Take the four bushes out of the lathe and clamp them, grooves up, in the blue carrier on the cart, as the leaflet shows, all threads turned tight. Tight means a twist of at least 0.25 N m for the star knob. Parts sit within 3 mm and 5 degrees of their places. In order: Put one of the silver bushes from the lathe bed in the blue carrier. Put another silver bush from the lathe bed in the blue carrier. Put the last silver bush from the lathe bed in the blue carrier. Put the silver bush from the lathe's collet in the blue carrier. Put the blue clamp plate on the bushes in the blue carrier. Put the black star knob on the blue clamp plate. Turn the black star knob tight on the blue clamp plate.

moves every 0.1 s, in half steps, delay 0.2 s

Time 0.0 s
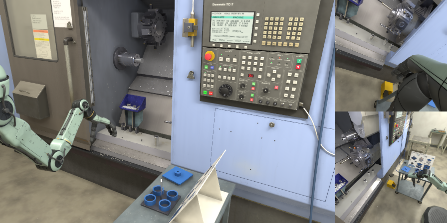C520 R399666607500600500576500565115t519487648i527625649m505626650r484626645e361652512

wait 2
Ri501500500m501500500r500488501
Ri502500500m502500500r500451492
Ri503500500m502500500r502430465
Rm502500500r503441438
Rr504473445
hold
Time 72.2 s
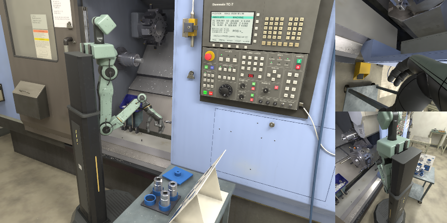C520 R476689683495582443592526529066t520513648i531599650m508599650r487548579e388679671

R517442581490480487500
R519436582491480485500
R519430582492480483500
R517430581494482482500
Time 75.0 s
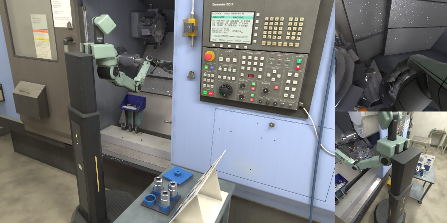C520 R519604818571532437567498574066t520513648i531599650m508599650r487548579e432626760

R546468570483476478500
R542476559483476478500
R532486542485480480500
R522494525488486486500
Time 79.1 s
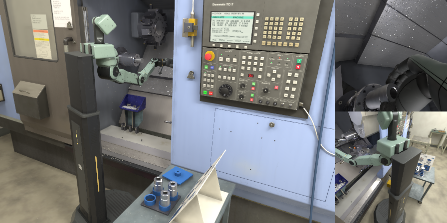C520 R534594841588501453547500588040t521527648i532585650m508586650r487550569e437611765

R502496496
R502498496
R501498498500500500500
hold
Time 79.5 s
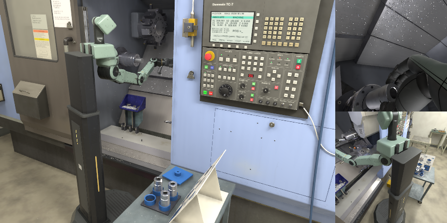C520 R533593841588500453547500588040t521527648i531585650m508586650r487551567e436611765

R493500495503502503500
R481504489509504508500
R466512479516506513500
R449526467520510519500
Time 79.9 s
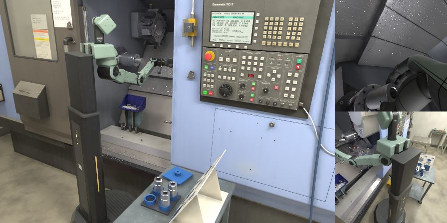C520 R532594841588503452548500588040t521527648i531585650m508586650r487551567e436611765

R434538456521514522500t499524494i498487497m500487496r500501500
R430544446521514522500t499527493i498486497m500485495
R432548436522516520500t500530491i498484496m500484494
R436548431521516518500i498485496
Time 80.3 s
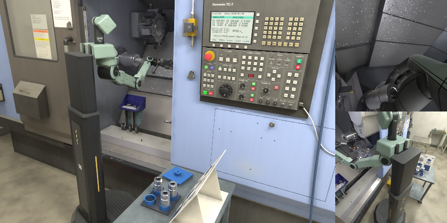C520 R520601833582524448555494584039t520527648i531585650m508586650r486551567e431619764

R443548425517516516500
R450548420515516515500
R456548416515516515500
R461548414515516515500
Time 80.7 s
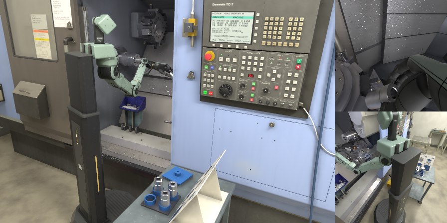C520 R506613817573542446563490577039t519527648i531584650m508586650r486552567e425634757

R464548411513516514500
R467548410512516512500
R470548409512516512500
R472548408512514512500
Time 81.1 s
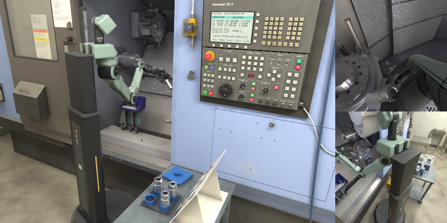C520 R497624798562556445572488569039t519527648i531584650m508586650r486552567e422647747

R475550407511514511500
R477552405509514510500
R479552406511514511500
R481552407511516511500
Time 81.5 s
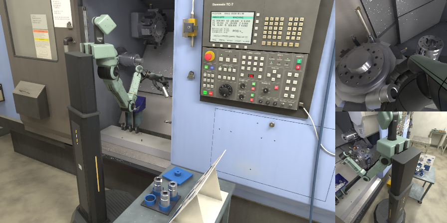C520 R491636778552567446579488561039t519527648i531584650m508586650r486552567e420659734

R484552406509516508500
R486554407509514508500
R486554407509514508500
R487554408509516510500
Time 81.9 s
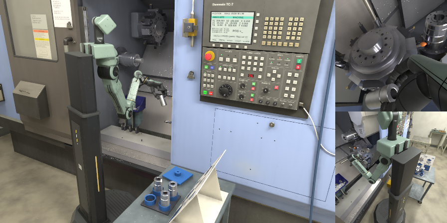C520 R487648758541575448585489552039t519527648i531584650m508586650r486552567e417669719

R487554408509516510500
R487554408507516509500t503530492
R489554408507518509500
R489554408509520510500
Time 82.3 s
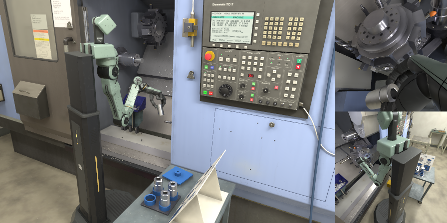C520 R483661737530582450591492541039t519527648i531584650m508586650r486552567e412676701

R487552408508522512500
R487552408505522513500
R487550408505522513500
R487548408505524513500
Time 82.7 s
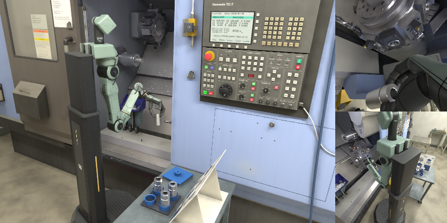C520 R480673717515587453596498526039t520527648i531584650m508586650r486552567e405679684

R488542406504528515500
R492538403504528515500
R497530405505526513500
R501520411504524511500
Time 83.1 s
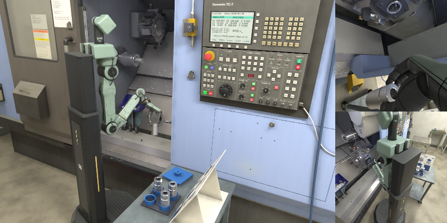C520 R477684696496590456599508507039t520527648i531584650m508586650r486552567e396680674

R503512412503522508500
R507504414502520505500
R508498414503520503500
R510494415504520502500
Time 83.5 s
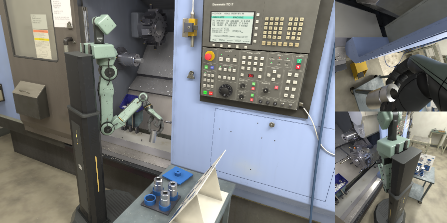C520 R476689676481591463598517490039t520527649i531584650m508586650r486552567e391680673

R511490413504518500500
R508486410503518499500
R506484405501518498500
R507480403501520498500
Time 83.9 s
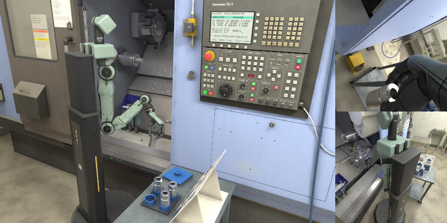C520 R477688657475592471595519477039t520527649i531584650m508586650r486552567e393680676

R507478398502520496500
R507478392500520496500
R503476390500522496500
R502474390498522495500
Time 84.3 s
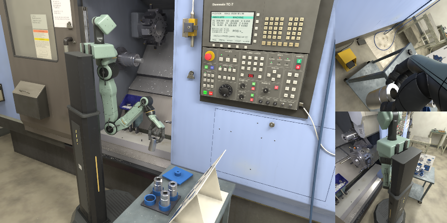C520 R478685636473594478591518463039t520527649i531584650m508586650r486552567e401680675

R502474390498520495500
R502474390498520495500
R501474392496522494500
R501474392496522494500
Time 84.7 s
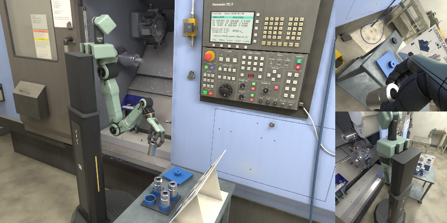C520 R478680612473595484584515448039t520527649i531584650m508586650r486552567e412679668

R501474392496522494500
R499472391494522493500
R499472391494520493500
R498472393496520494500
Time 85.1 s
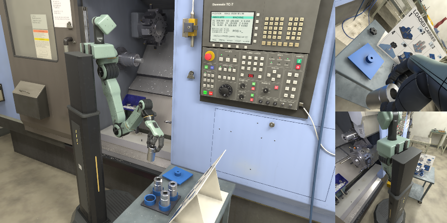C520 R478676588475596488575511435039t520527649i531584650m508586650r486552567e421676656

R498470393496522494500
R499470391494522493500
R499472391494522493500
R499472391496522494500
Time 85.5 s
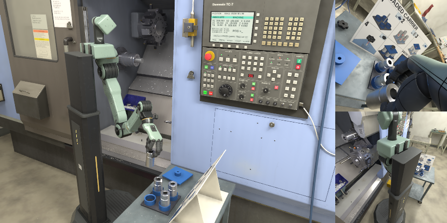C520 R477671565478597490563507423039t520527649i531584650m508586650r486552567e427670642

R499472391496522494500
R501474392494524493500
R502480394494526493500
R503484401494526493500
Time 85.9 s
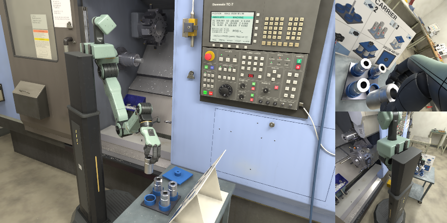C520 R476666541480598493549504413039t520527649i531584650m508586650r486552567e431662628

R507490418494522493500
R508498440496518494500
R507500468495512496500
hold
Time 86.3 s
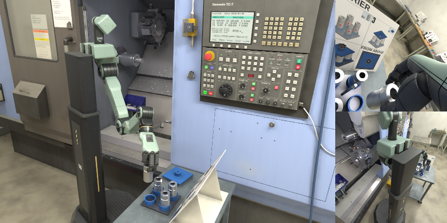C520 R477665521484599495532501405039t520527649i531584650m508586650r486552567e434652616

hold
R504494502
hold
R503512503
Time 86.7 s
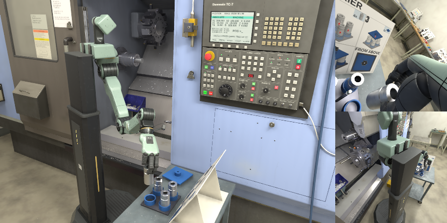C520 R477665519485599494529499404039t520527649i531584650m508586650r486552567e435651614

R504536511502500501500
R504560517
R506574518502500501500
R504578515
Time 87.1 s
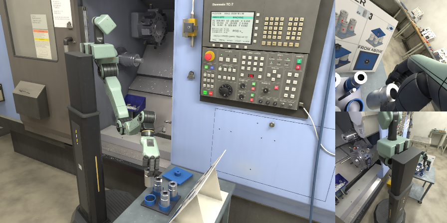C520 R478671520485599495529500404039t520527649i531584650m508586650r486552567e435652616

R503574508
R501562503
R499546502
R499532502t503530491i497486497m500483494
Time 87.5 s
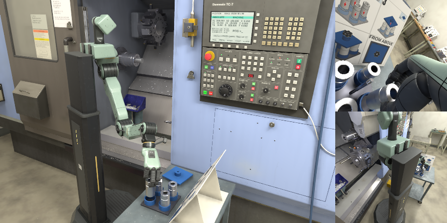C520 R479688522484599496529501404039t520527649i531583650m508586650r486552567e432657621

R497528501
R500528500
R500524500
R500516500
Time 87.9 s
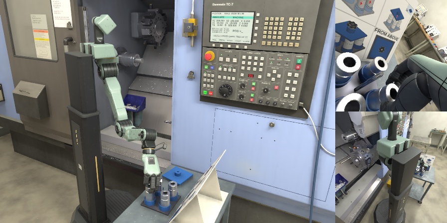C520 R479696522484599496529501404039t520527649i531584650m508585650r486552567e431659624

hold
hold
hold
Rt502521495i499491498m500490497
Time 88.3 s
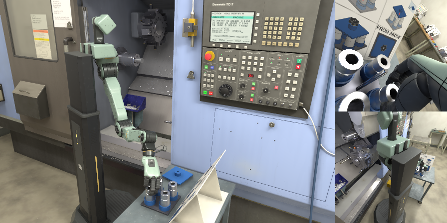C520 R479699523484599495529500404039t520526649i531583650m508585650r486552567e431660624

Rt500505499i500498499m500498499
Rt500499500i500501500m500501500
hold
Ri500501500m500501500
Rt500501500i500502500m500501500
Rt500498500i500504500m500504500
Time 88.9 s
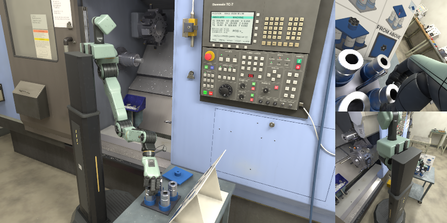C520 R479699522484599495529500404043t520523649i531584650m508586650r486552567e431660624

Rt500494500i500508500m500507500r500498504
Rt500490500i500510500m500509500r500497507
Rt500491500i500510500m500509500r500498509
Rt500495500m500505500r500499507
Rt500499500r500500505
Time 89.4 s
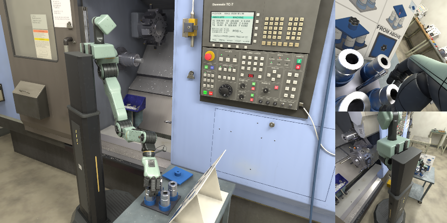C520 R479699522484599496529500404056t520518649i531592650m508594650r487550571e431660624

hold
Rr500500502
R500492500
R500470500
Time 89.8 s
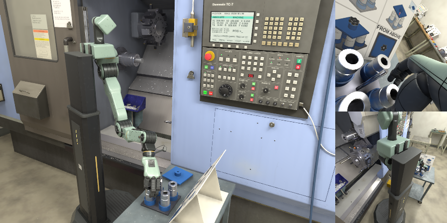C520 R479699522484599496529500404066t519513649i531598650m508598650r487549579e431660624

R507450503501498498500
R529444508500496496500
R553450518500496496500
R575468532501494494500
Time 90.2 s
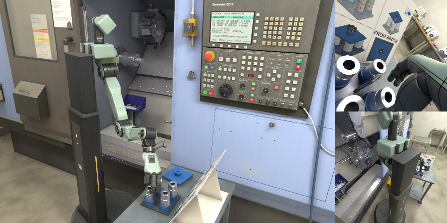C520 R480692523486599495530500405066t519513649i531598650m508598650r487549580e431659623

R586488543499494491500
R581498559499494491500
R570502571501494494500
R558506579502496494500
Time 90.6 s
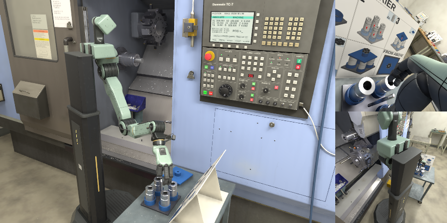C520 R497686531491599494534498406066t519513649i531598650m508598650r487549580e437657624

R548510586502496494500
R541512592502496494500
R533516597504498495500
R525520598506500496500
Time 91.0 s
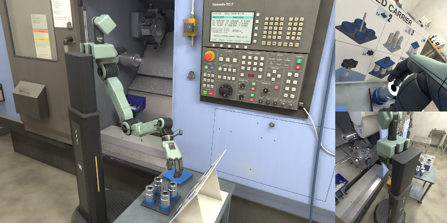C520 R510688549496600495537497407066t519513649i531598650m508598650r487549580e440661633

R522522596505498498500
R516522590505498498500
R512522579505500498500
R506520561505500498500
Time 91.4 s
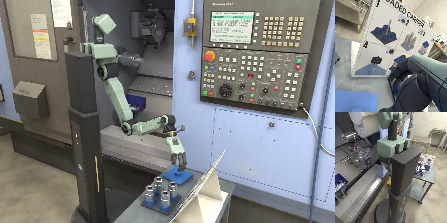C520 R515692570498600497538498407066t519513649i531598650m508598650r487549580e438667645

R504516541503500497500
R501508518
hold
R500500500
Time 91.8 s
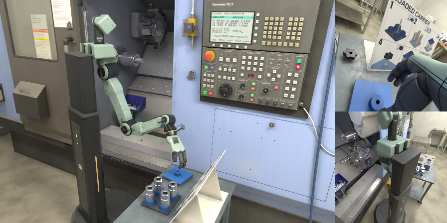C520 R517696582500600499537499407066t519513649i531598650m508598650r487549580e435671652

R500500500
hold
hold
R498498499
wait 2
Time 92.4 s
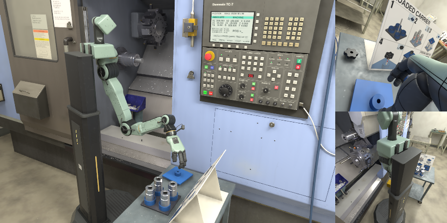C520 R517696582500600500537500407066t519513649i531598650m508598650r487549580e434671653

R500522500
R500546500
R498558499
R499558497
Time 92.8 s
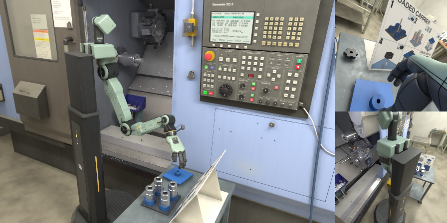C520 R517698582500600500537500407066t519513649i531598650m508598650r487549580e434671653

R500548500
R500534500
R500518500
hold
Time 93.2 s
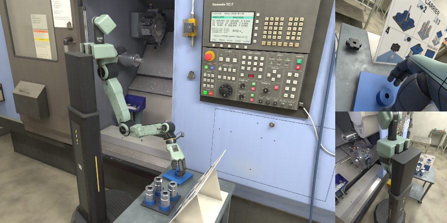C520 R517710582500600500537500407066t519513649i531598650m508598650r487549580e431672654

R500500500
hold
Rt500502500i500498500m500498500
Rt500505500i500495500m500495500
Rt500509500i500491500m500491500
Rt500511500i500490500m500490500
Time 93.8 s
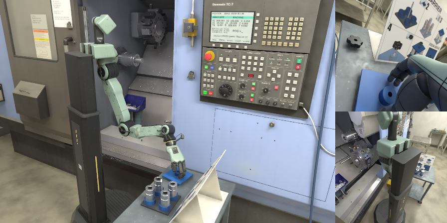C520 R517712582500600500537500407065t519514649i531598650m508598650r487549580e431673655

Rt500511500i500489500m500489500
Rt500510500i500489500m500489500
Rt500505500i500489500m500489500
Rt500501499i500500499m500500499
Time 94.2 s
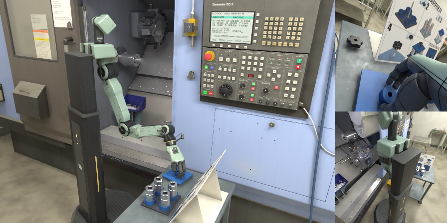C520 R517712582500600500537500407042t520525649i531587650m508587650r487549580e431673655

Rt501512496i499497498m500497497r500500498
Rt502525493i498492497m499493496r500500496
Rt503529491i498487496m499488495
Rt502526493r500500496
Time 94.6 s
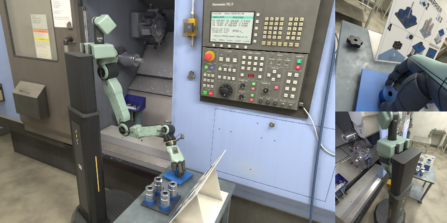C520 R517712582500600500537500407034t520528648i531582649m508581649r487549579e431673655

R500494500t503527492i498484496m500485495r500500497
R498474499r500500497
R499450493499498502500r500501497
R493432475494490504500
